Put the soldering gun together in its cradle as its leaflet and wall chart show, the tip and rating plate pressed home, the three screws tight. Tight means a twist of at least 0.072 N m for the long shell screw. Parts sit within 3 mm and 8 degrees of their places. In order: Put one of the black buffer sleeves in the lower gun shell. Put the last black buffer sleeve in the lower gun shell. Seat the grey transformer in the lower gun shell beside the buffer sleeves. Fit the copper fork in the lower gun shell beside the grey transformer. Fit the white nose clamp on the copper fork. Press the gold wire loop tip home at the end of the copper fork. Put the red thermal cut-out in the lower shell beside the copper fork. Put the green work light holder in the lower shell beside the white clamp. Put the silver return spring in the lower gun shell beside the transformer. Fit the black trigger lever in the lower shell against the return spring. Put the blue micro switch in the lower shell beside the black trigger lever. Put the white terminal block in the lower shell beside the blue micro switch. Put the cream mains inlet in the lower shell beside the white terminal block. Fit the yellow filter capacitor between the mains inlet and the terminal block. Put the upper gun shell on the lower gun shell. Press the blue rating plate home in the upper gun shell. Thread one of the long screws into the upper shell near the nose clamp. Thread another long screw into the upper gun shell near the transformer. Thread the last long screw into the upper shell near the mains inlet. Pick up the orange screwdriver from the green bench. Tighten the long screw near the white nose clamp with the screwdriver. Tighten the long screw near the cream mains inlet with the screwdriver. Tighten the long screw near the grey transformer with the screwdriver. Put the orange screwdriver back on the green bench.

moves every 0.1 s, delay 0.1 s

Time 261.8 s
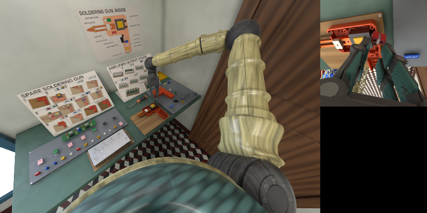C548 R487636396513594468593500536021e580531374 E473547

R487507445499472500500e483495503
R490517458499478500500e483503506
R494526474499486500500e484508507
R497525488499494500500e489510506
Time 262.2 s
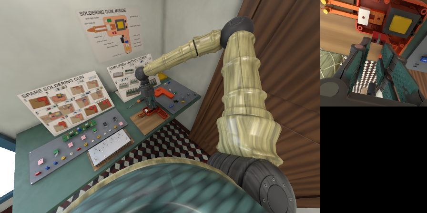C548 R482643378523594473576500565021e572531376 E473547

R499518496e494510505
R500508499
hold
hold
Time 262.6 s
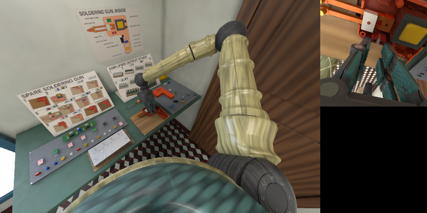C548 R482648376523593473575500566021e571534377 E473547

R499500500
hold
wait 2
R501500499500499500500
R502501498
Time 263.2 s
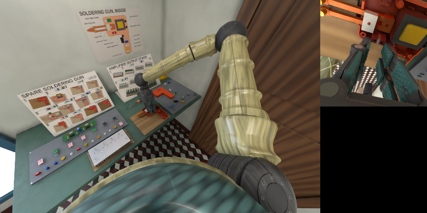C548 R482649376523593473575500566021e571534377 E473547

R502502499500499500500
R501503499
R500504499
R499504500
